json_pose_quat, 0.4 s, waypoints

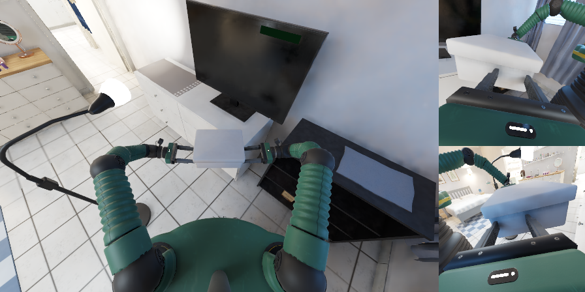R 542 -139 890, 0 98 -18, 100 0 0, 69. L 542 145 890, 0 -98 -18, -100 0 0, 68. Base. Head 0 54. Camera 109 1 1590, 58 0 -82, 0 -100 0
{"right": {"position": [0.542, -0.139, 0.890], "rotation": [0.454, -0.543, -0.543, -0.452], "gripper": 0.069}, "left": {"position": [0.542, 0.145, 0.890], "rotation": [0.454, 0.542, -0.543, 0.453], "gripper": 0.068}, "base": [0.000, 0.000, 0.000], "head": [-0.001, 0.950]}

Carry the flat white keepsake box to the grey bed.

{"right": {"position": [0.541, -0.130, 0.891], "rotation": [0.459, -0.537, -0.547, -0.450]}, "left": {"position": [0.541, 0.134, 0.891], "rotation": [0.457, 0.538, -0.546, 0.451]}, "base": [0.000, 0.001, 0.010]}
